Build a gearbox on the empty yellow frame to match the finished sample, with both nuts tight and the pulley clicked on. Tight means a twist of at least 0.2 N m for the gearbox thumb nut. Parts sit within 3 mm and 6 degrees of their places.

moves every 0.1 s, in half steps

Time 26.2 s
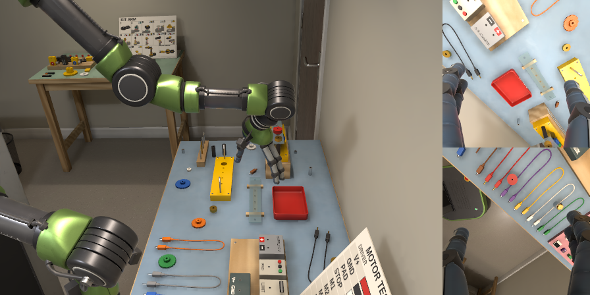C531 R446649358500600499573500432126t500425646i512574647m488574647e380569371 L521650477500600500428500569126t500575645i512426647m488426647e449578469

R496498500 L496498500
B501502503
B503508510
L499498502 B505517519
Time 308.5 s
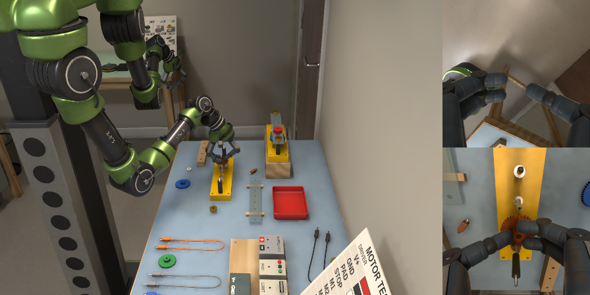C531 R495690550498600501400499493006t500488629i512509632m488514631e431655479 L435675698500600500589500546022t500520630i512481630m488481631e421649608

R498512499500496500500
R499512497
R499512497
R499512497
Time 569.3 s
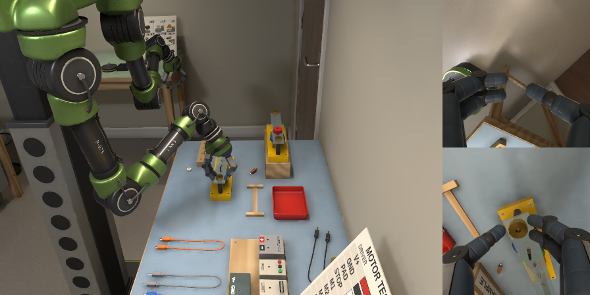C531 R493686520499600501404499529030t500477645i512523647m488524647e423659464 L435675698500600500589500546022t500520630i512481630m488481631e421649608

R500500500501456498500
R500500500501458498500
R498500499501458498500t500499500
R498498499502456501500
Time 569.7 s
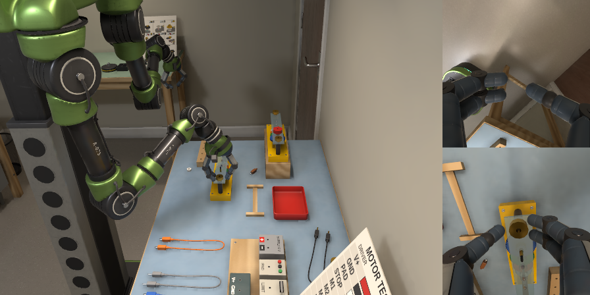C531 R493686520499600501400499503031t500476645i512523647m488524647e421659461 L435675698500600500589500546022t500520630i512481630m488481631e421649608

R498498499502456501500
R498500499500456500500
R498500499501458498500
R498498499501458498500
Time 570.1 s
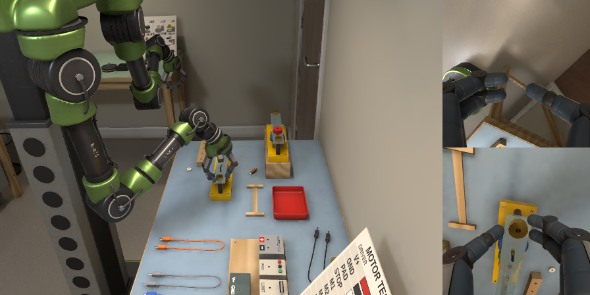C531 R493686520499600500403499477031t500475645i512523647m488524647e419660459 L435675698500600500589500546022t500520630i512481630m488481631e421649608

R501498498502458501500
R501500498500458500500
R498500499500470500500
R498498499
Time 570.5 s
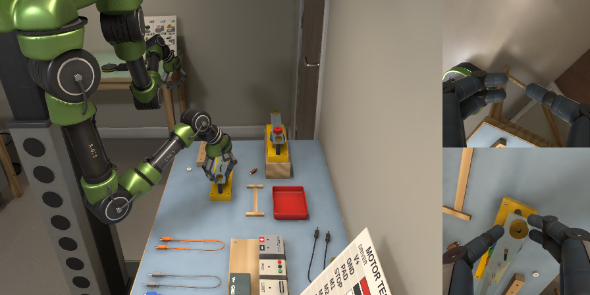C531 R493686521499600500410499456031t500475645i512523647m488524647e418660457 L435675698500600500589500546022t500520630i512481630m488481631e421649608

hold
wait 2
Rt500504500i500495500m500495500
hold
Rt500504500i500495500m500495500
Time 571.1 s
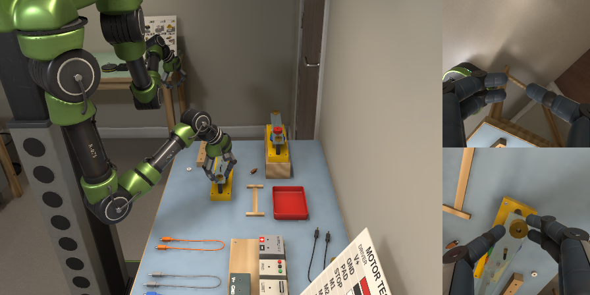C531 R493685521499600500410499456026t500478645i512520647m488521647e418660457 L435675698500600500589500546022t500520630i512481630m488481631e421649608

Rt500504500i500495500m500495500
Rt500504500i500499500m500499500
Rt500504501
Rt500504500
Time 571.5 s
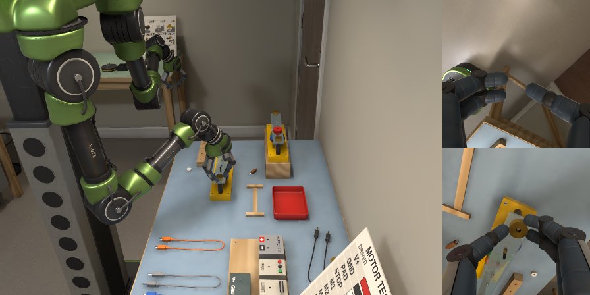C531 R493685521499600500410499456020t500482646i512519647m488520647e418660457 L435675698500600500589500546022t500520630i512481630m488481631e421649608

Rt500501499i500496499m500496499
Rt500504498i500493498m500493498
Rt500507497i500491497m500490497
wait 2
R499500497500514500500
R499498497500530500500t500507497
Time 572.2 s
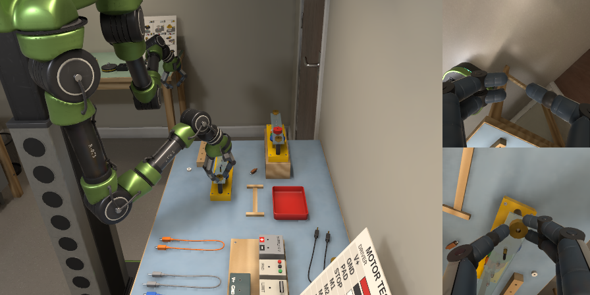C531 R493686520499600500409499457017t500483645i512517646m488518647e418660457 L435675698500600500589500546022t500520630i512481630m488481631e421649608

R499498497500540500500
R499498497501544498500
R499498497501544498500
R499498497500544500500
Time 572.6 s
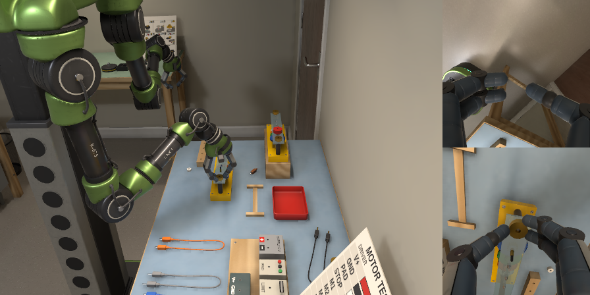C531 R493686520499600501402499481017t500483645i512516646m488518647e419660459 L435675698500600500589500546022t500520630i512481630m488481631e421649608

R499498497500544500500
R498500499500544500500
R499500497500542500500
R499498497500542500500
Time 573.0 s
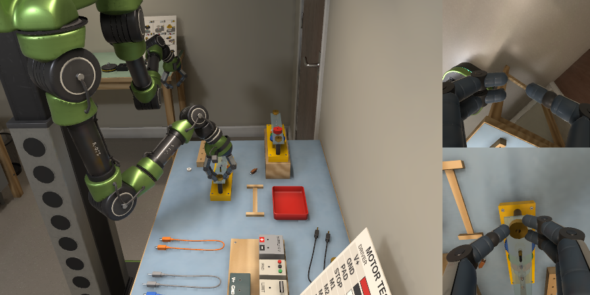C531 R493686520499600501400499507017t500483645i512516646m488518647e421659461 L435675698500600500589500546022t500520630i512481630m488481631e421649608

R499498497500544500500
R499498497500544500500
R499498497500544500500
R499498497498544499500
